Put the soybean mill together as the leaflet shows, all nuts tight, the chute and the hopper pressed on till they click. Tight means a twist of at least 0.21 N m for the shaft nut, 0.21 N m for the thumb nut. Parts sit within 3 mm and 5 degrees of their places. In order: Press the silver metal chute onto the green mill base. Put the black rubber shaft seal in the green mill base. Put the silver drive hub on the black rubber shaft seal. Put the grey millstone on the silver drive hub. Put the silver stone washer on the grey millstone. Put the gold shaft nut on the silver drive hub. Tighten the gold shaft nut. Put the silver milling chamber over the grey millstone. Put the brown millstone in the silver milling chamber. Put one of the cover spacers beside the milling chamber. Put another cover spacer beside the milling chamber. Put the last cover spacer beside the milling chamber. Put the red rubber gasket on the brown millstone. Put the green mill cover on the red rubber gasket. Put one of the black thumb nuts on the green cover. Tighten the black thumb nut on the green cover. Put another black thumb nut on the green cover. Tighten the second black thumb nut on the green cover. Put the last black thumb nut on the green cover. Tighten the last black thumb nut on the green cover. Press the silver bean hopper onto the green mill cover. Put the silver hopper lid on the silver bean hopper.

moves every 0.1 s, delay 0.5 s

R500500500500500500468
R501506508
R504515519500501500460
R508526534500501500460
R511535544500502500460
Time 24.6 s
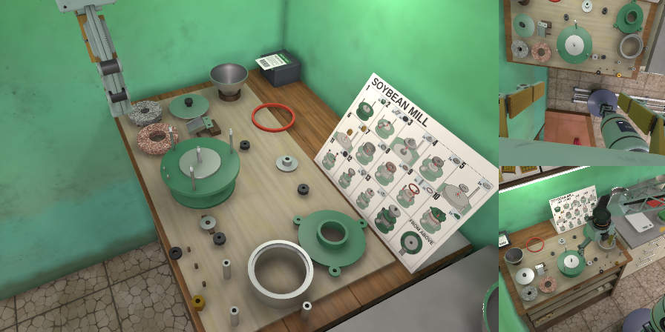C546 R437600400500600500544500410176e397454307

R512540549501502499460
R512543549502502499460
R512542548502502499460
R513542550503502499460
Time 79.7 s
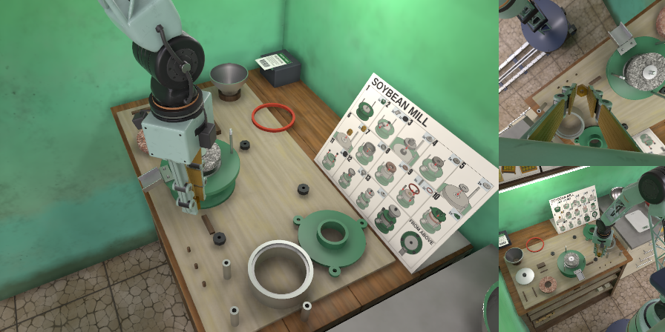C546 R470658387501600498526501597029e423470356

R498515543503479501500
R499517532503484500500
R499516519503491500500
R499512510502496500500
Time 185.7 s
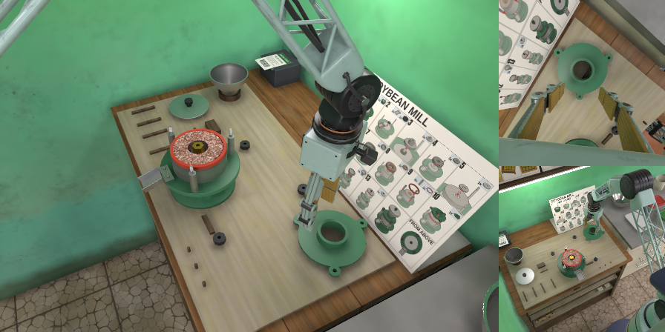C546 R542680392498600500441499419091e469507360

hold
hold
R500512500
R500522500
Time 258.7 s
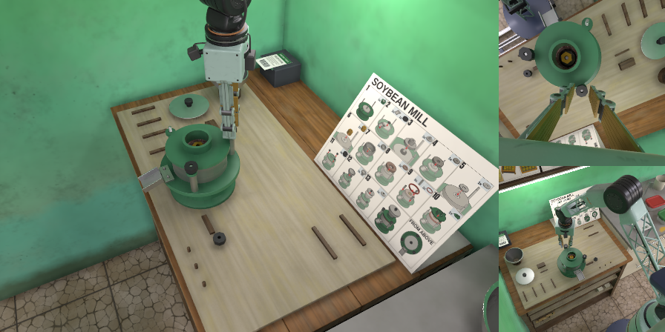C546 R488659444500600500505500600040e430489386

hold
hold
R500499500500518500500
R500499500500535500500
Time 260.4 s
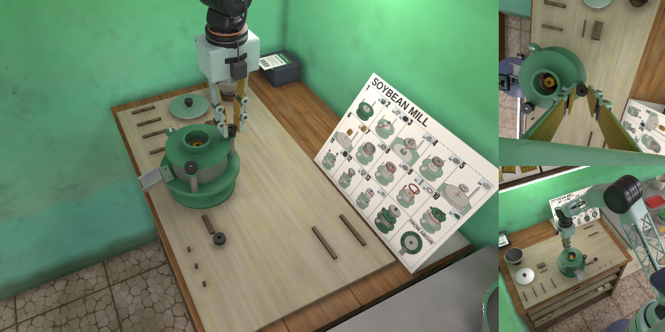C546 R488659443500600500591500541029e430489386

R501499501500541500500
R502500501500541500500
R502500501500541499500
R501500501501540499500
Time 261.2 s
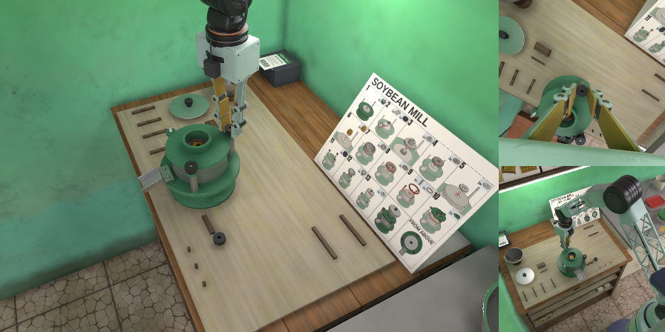C546 R488659444499600499571500430029e430489386

R501500500500541500500
R501500500501540500500
R501500500501540499500
R501500500500542499500
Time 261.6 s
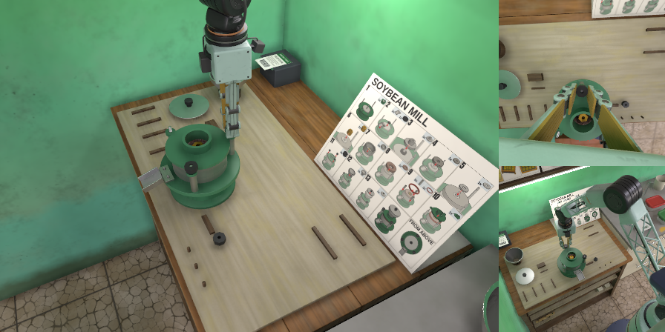C546 R487659444500600500519500402029e430489386

R501500500500542499500
R501500500500542499500
R501500500500541499500
R501500500500541499500
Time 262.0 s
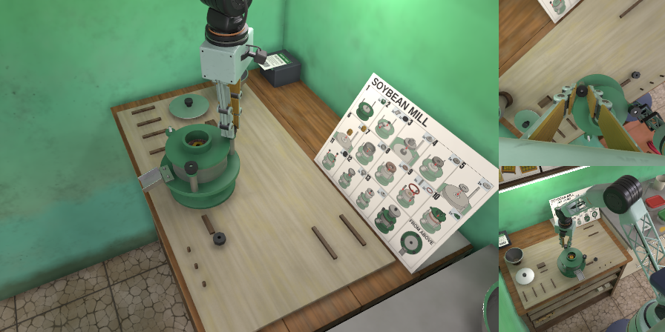C546 R488659444500600500460500408029e430489386

R501500500500541499500
R501500500500542499500
R501499500500542499500
R501499500500541499500
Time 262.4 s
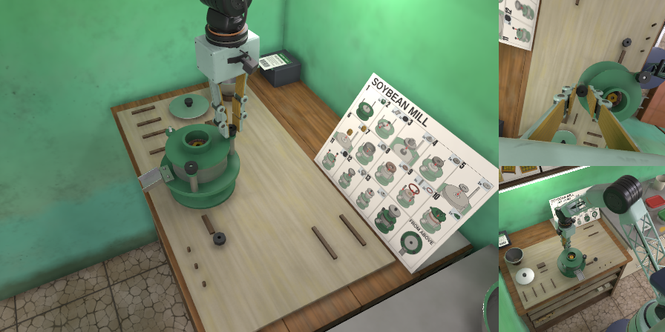C546 R488659444500600500414500449028e430489386

R501499500500538499515
R501499500500525499511
R501500500500510499500
hold
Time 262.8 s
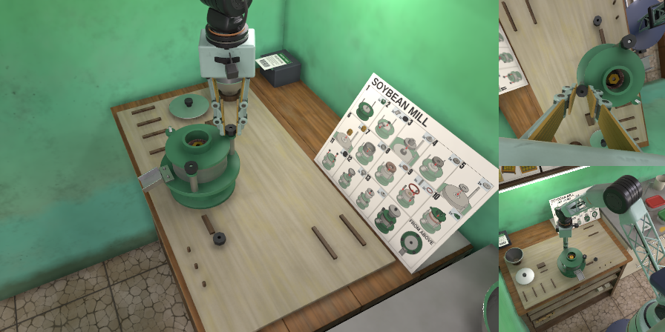C546 R488659444500600500400500507028e430489386

hold
hold
hold
hold
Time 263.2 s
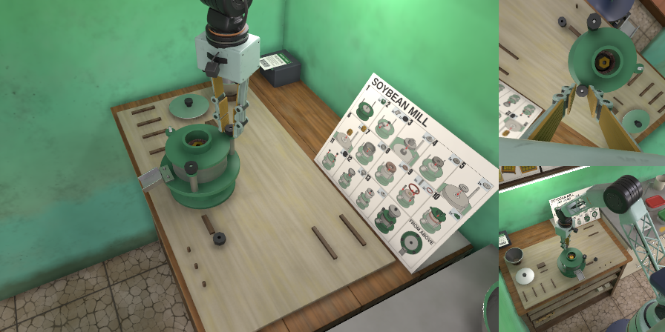C546 R488659444500600500417500556038e430489386

hold
R500500500500483500500
R500500500500465500500
R500500500500458500500
R500500500500458500500
R500500500500459500500
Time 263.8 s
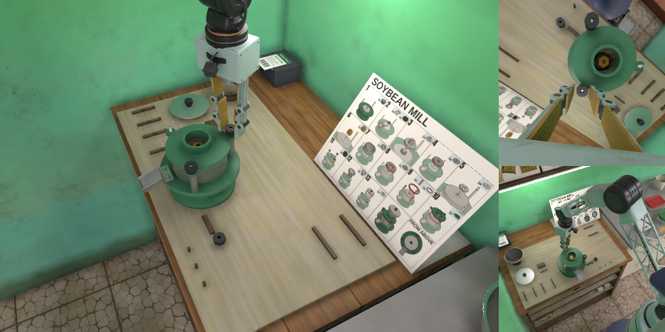C546 R488659444501600500418500557040e430489386

R500500500500459500500
R500500500499460500500
R500500500499460500500
R500500500500459500500
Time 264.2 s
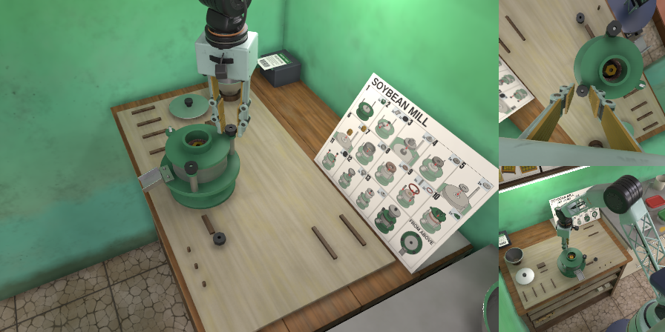C546 R488659444501600500401500513040e430489386

R500499500500459500500
R500499500500459500500
R500500500500459500500
R500500500500458500500
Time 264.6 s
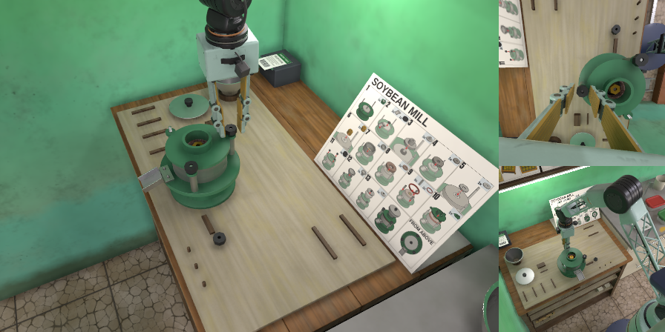C546 R488659444500600500408500461040e430489386

R500500500500459500500
R500500500500459500500
R500500500500459500500
R500500500499458500500
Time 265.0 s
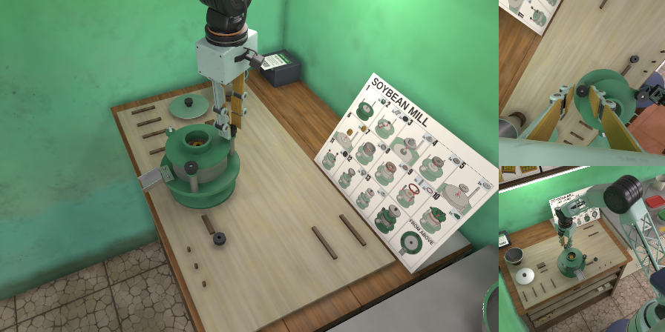C546 R488659444500600500447500415040e430489386

R500500500499458500500
R500501500500459500500
R501500500500459500500
R501500500500460500500
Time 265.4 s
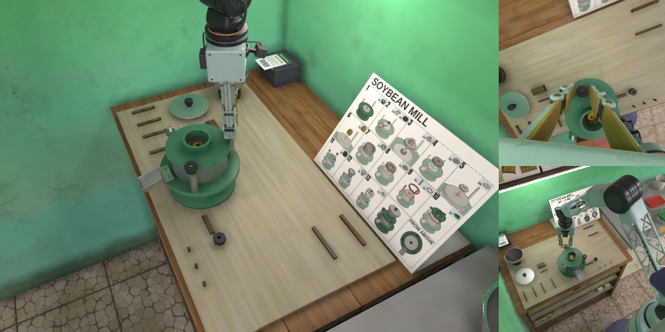C546 R488659444500600500505500400040e430489386

R500500500500460500500
R500500500500459500500
R500500500500459500500
R500500500500459500500
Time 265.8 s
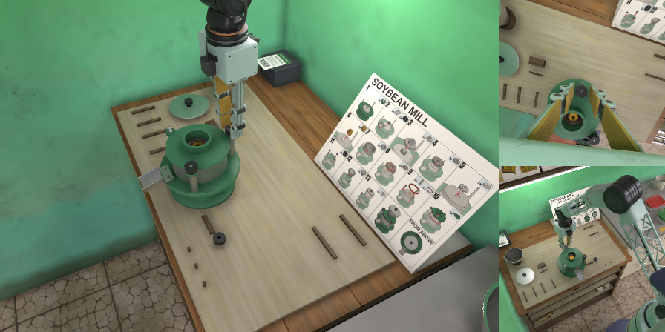C546 R488659444500600500562500422040e430489386

R500500500500458500500
R500500500500458500500
R500500500500459500500
R500500500500460500500
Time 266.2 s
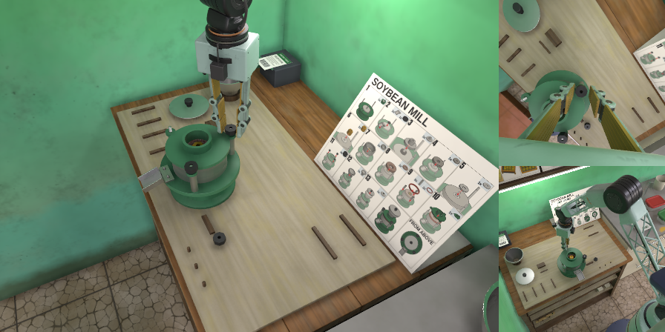C546 R488659444500600500596500471040e430489386

R500500500500460500500
R500500500500460500500
R500500500500460500500
R500500500500459500500
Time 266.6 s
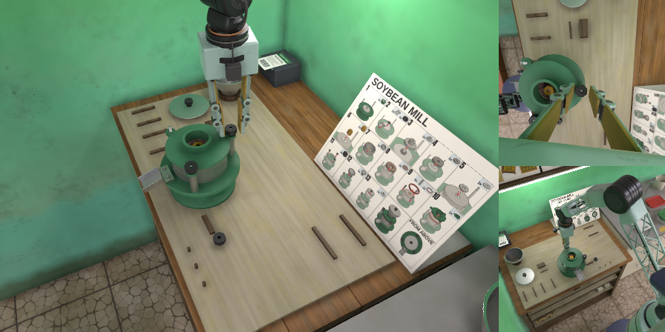C546 R488659444500600500595500532040e430489386

R500500500500459500500
R500500500500458500500
R500500500500462500475
R500500500500476500500
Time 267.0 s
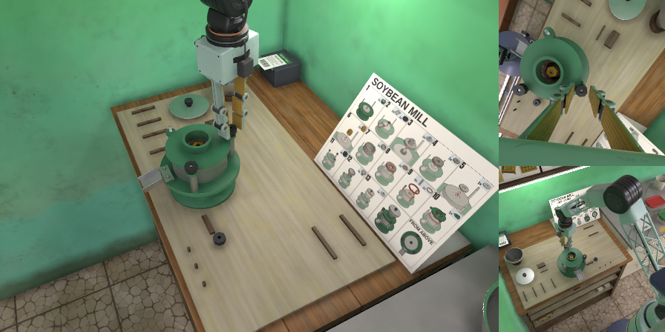C546 R488659444500600500561500580040e430489386

R500500500500491500500
hold
hold
hold
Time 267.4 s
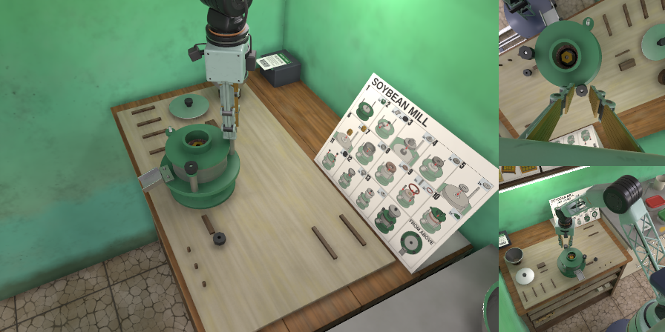C546 R488659444500600500504500600040e430489386

hold
R500500500500517500500
R500500500500534500500
R500500500500541500500
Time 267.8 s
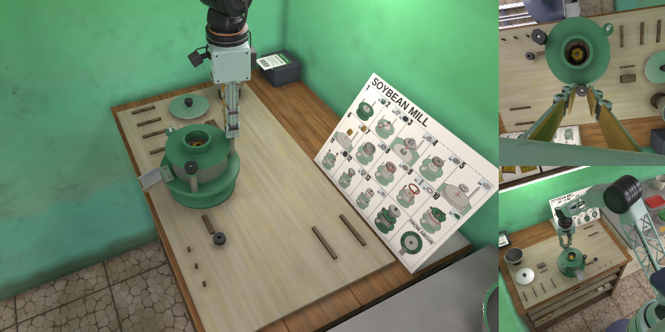C546 R488659444500600500482500598029e430489386

R500500500500540500500
R500500500500540500500
R500500501500541499500
R500500501501541499500
R500500501501540500500
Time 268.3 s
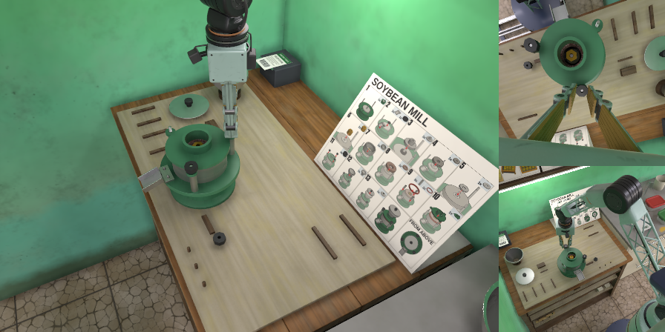C546 R488659444500600500506500600029e430489386

R501500501501540500500
R501500501500541500500
R501500501500541500500
R501500501500542500500
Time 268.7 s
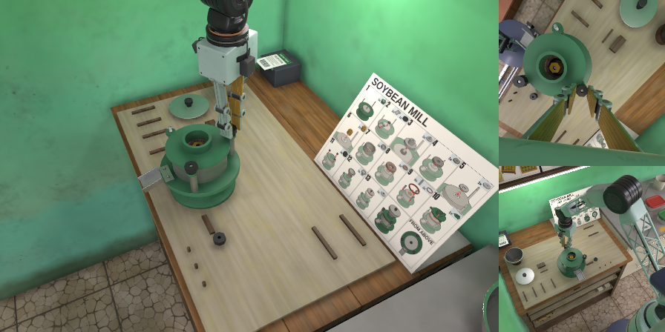C546 R488659444500600499562501579029e430489386

R501499501501542500500
R501499501501541500500
R501499501500541499500
R501499501500541500500
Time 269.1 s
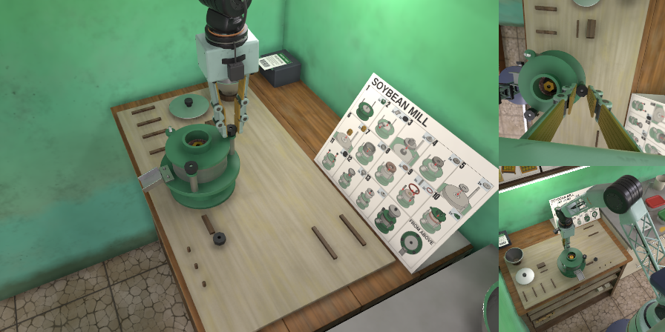C546 R488659443500600500595500530029e430489386

R501499501500541500500
R502499501501541500500
R501499501501540499500
R501499500501540499500
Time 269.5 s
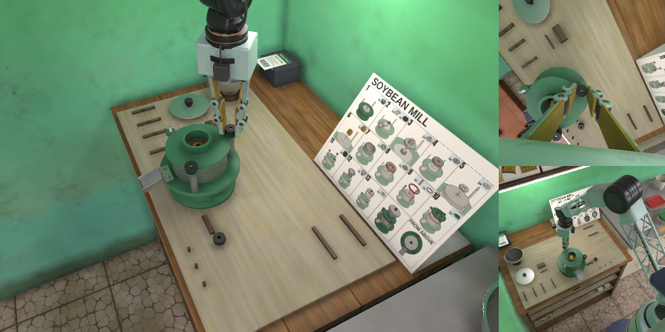C546 R488659444500600500595500470029e430489386

R501500501501541500500
R502500501500541500500
R502500501501540500500
R502500501500541499500
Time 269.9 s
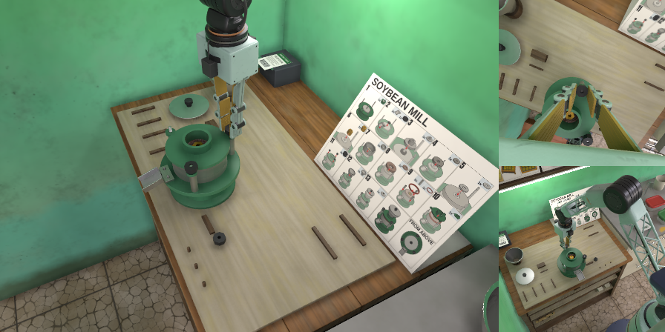C546 R487659444500600499561500421029e430489386

R502500500500542499500
R502500500500542499500
R502500500501542500500
R502500501501541500500
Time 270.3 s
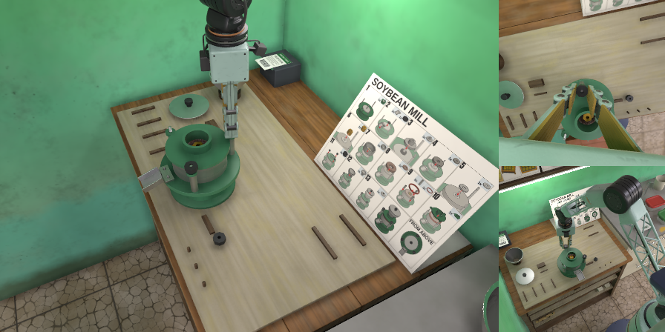C546 R487659444500600500505500400029e430489386

R502500501500541499500
R502500500500542499500
R502500500500542499500
R502500500501541499500
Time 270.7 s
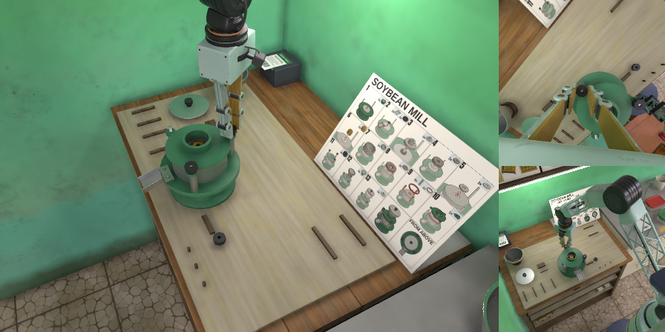C546 R487659444500600500447500415028e430489386

R502500500500541499500
R502500500500541499500
R501500500500541499500
R501500500500539499515
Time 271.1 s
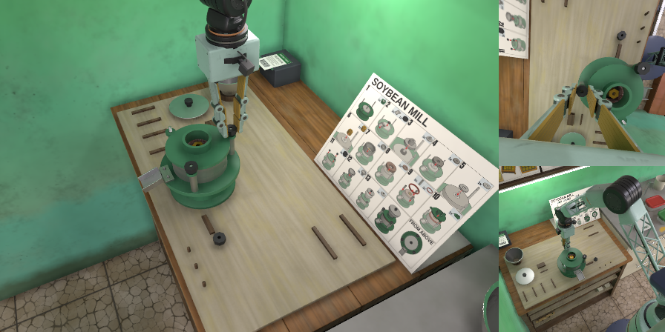C546 R488659444500600500408500462029e430489386

R501500500500526499511
R501500500500511499500
hold
R500500500
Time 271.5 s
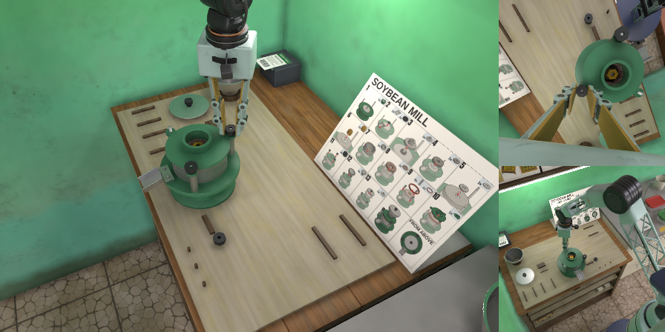C546 R488659444500600500402500521028e431489386

hold
hold
hold
hold
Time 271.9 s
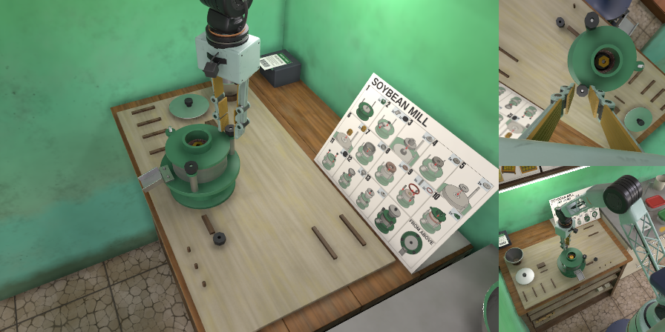C546 R488659444500600500418500557040e430489386

R500500500500483500500
R500500500500465500500
R500500500500457500500
R500500500500457500500
R499500500500458500500
R499500500500459500500
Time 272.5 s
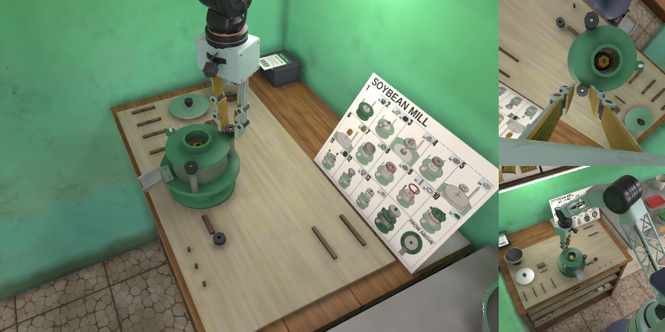C546 R488659444501600500418500557040e430489386

R500500500499459500500
R500500500499459500500
R500500500500459500500
R500500500500460500500
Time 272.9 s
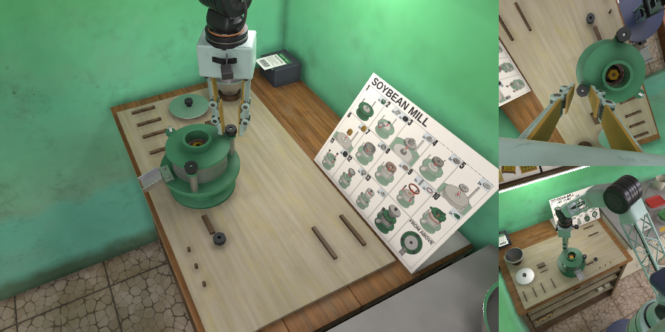C546 R488659444501600500400501504040e430489386

R501500500500460500500
R500500500500460500500
R500500499500459500500
R500500500500459500500
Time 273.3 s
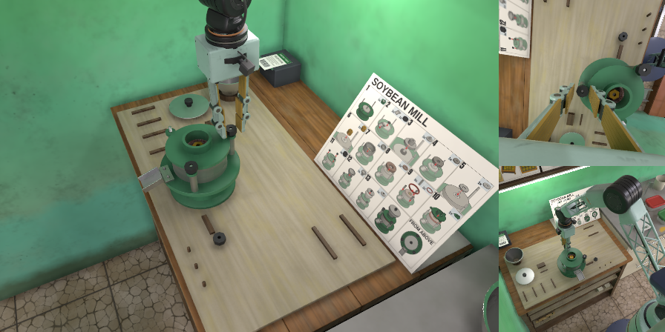C546 R488659444500600500416500446040e430489386

R500500500499460500500
R500500500499460500500
R500500500500459500500
R500501500500459500500
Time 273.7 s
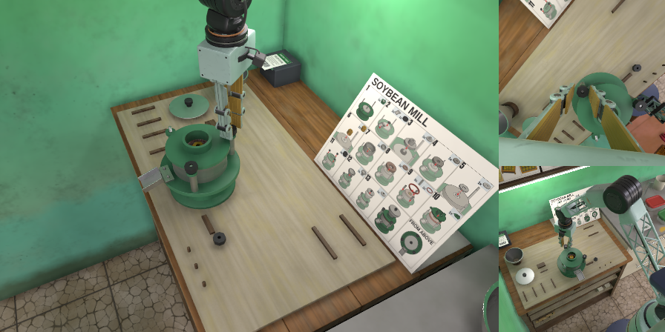C546 R488659444500600500461500408040e430489386

R500500500500459500500
R500500501500458500500
R501500500500459500500
R500500500500459500500
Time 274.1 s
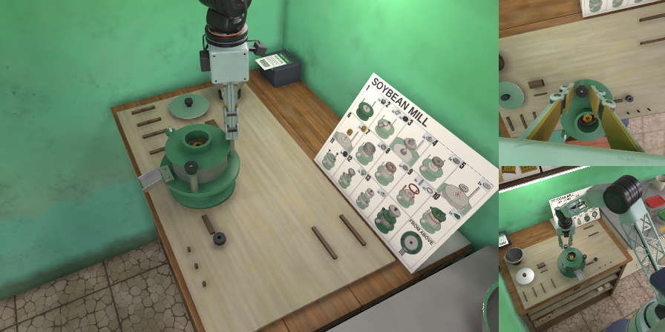C546 R488659444500600500520500402040e430489386

R500500500500459500500
R500500500500460500500
R500500500500460500500
R500500500500460500500
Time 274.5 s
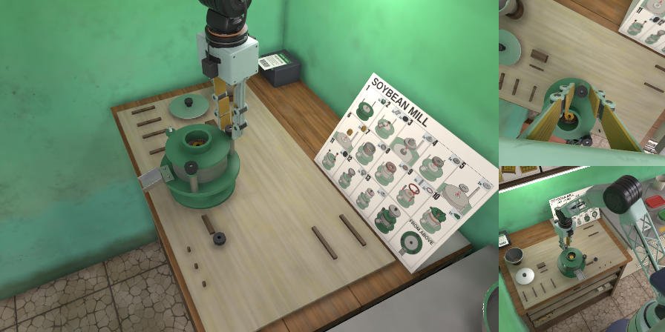C546 R488659444500600500573500432040e430489386

R500500500500459500500
R500500500500459500500
R500500500500460500500
R500500500500460499500
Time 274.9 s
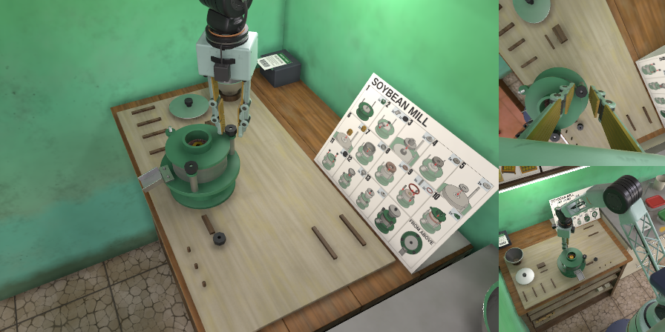C546 R488660444500600500599500485040e430489386

R500500500500459499500
R500499500500459500500
R500500499499460500500
R500501499500460500500
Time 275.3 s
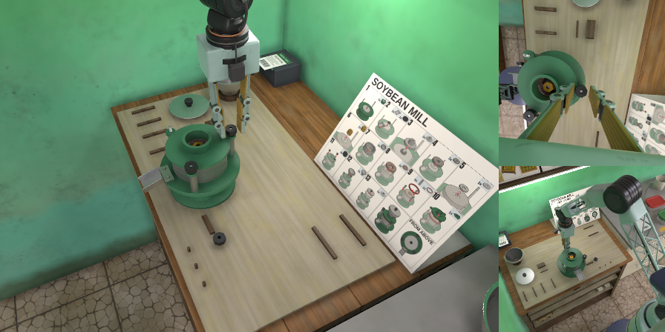C546 R488660444500600500590500544040e431489386

R500500500500460500500
R501500500500461500475
R500500500500474500500
R500500500500489500500
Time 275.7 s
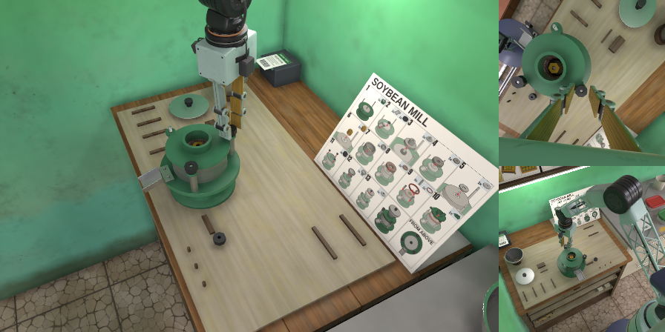C546 R488659444501600500549499587040e430489386

hold
hold
hold
hold
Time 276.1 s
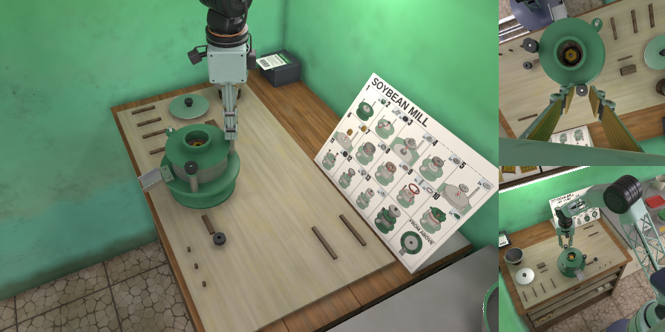C546 R488660444500600500492500600040e430489386

R500500500500517500500
R500500500500535500500
R500500500500542500500
R500500500500541500500
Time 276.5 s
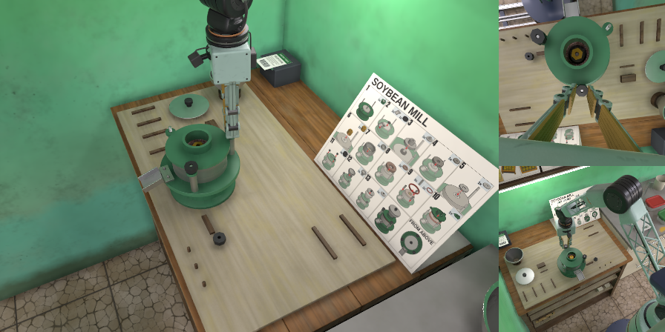C546 R488659444500600500482500598029e431489386

R500499500500541500500
R500500501500541500500
R500500501500541500500
R500500501500541500500
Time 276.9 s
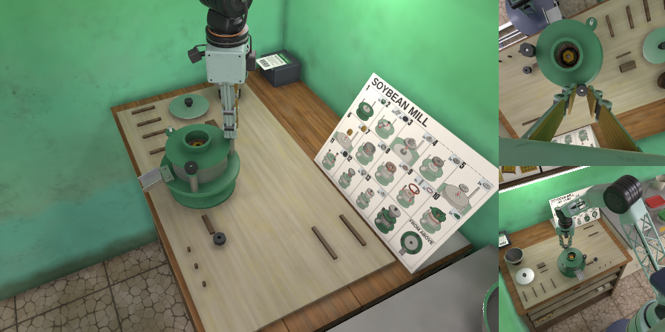C546 R488659444500600500515500599029e430489386

R500500501501540500500
R500500501501540500500
R501500501500541500500
R501500501500542500500
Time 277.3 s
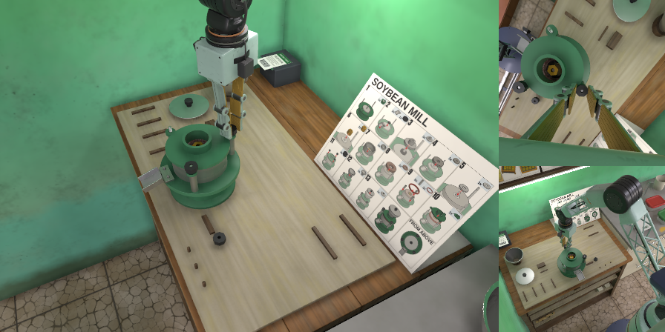C546 R488659443500600500574500567029e430489386

R501499501500542500500
R501500501501542500500
R501500502501541499500
R501500502501541499500
